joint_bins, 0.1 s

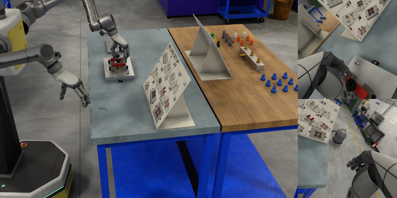R joints 20 106 -11 116 -101 67 -126, 502 -448 213, 0 0 -100, 94 -34 0, 104, tips 9 -10 133, 25 112 135, 6 113 135, -11 113 131. L joints 96 64 -104 119 68 -52 72, 629 183 101, -20 3 -98, -96 21 20, 37, tips 14 -24 134, 25 -77 135, 6 -77 135, -11 -43 71. Torso joints 695. Base. Camera 843 -1717 1035, -1 84 -54, 100 2 0

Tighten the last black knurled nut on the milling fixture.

128 128 128 128 128 128 128 255 128 128 128 128 128 128 128 128 128 128 128 128 131 122 127 128 131 109 170 90 128 128 128 128 128 128 128 128 128 128 128 128 128 128 128 128
